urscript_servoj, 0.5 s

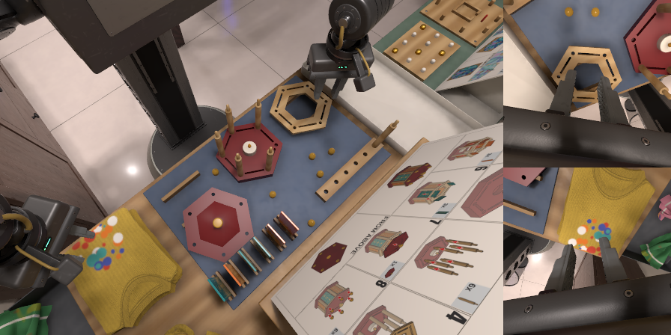R joints 130 53 -125 120 -77 20 117, 441 -379 241, 0 0 -100, 57 -82 0, 31. L joints 116 24 -115 110 -69 18 135, 496 183 206, 0 0 -100, -63 -77 0, 29. Torso joints 726. Base. Camera 666 -186 703, -28 23 -93, 67 74 -1
servoj([2.2740, 0.9199, -2.1769, 2.0939, -1.3522, 0.3423, 2.0435]) # right
rq_move(183) # right
servoj([2.0321, 0.4259, -2.0105, 1.9257, -1.2002, 0.3131, 2.3499]) # left
rq_move(189) # left
set_torso([0.726])
set_base([0.000, 0.000, 0.0000])

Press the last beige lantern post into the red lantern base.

servoj([2.0065, 0.4720, -2.0509, 1.7102, -1.2488, 0.3494, 2.4207]) # left
set_base([0.000, 0.000, -0.0002])
